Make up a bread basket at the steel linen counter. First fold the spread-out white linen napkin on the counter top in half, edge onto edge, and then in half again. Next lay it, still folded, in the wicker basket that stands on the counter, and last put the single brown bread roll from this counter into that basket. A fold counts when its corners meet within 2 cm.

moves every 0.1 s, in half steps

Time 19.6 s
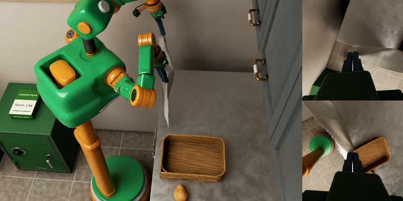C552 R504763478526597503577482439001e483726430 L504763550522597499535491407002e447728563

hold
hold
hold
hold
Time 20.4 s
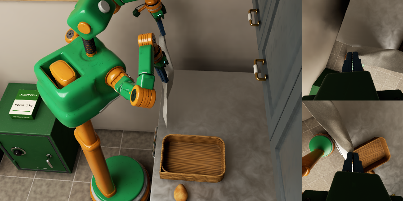C552 R504763478526597503577482439001e483726430 L504763550522597499535491407002e447728563

hold
hold
hold
hold
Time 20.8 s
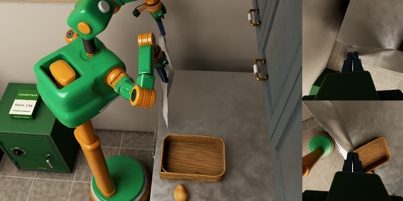C552 R504763478526597503577482439001e483726430 L504763550522597499535491407002e447728563

hold
hold
hold
hold
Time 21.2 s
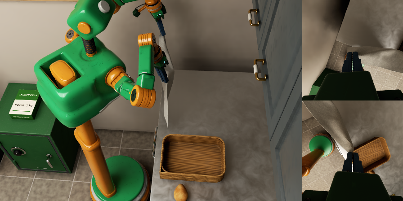C552 R504763478526597503577482439001e483726430 L504763550522597499535491407002e447728563

hold
hold
hold
hold
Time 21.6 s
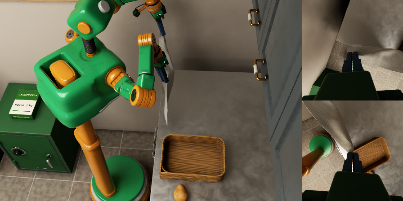C552 R504763478526597503577482439001e483726430 L504763550522597499535491407002e447728563

hold
hold
R526522499500500508500 L524522501500498492500
R556544501497500518500 L554546501501500484500
R570556501497500516500 L570556499499500478500
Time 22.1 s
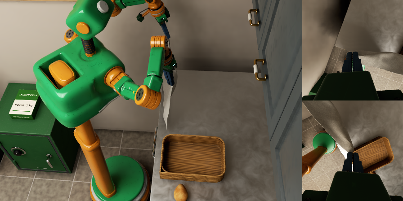C552 R512770478515599502579489440001e488728431 L512770550529596500535489407002e449731563

R570558501498500510500 L572556499495500472500e505534524
R566556501500500506500 L566556501494502468500e499538532
R562554501500502504500 L560556501494502466500
R562554501498502504500 L560554499492500466500
